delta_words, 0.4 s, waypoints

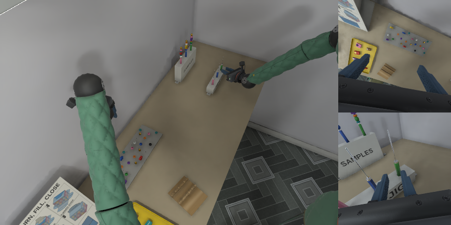R 342 1041 1126, -49 32 81, 86 1 52, 28. L -246 702 465, 0 100 0, 33 0 94, 110. Base. Camera 1123, -2 80 60, 100 2 0

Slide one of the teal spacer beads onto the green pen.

R left 38 up 52 near 98 tipnear 12 cw 4 tipright 4 L near 1 tipaway 0 B500500500
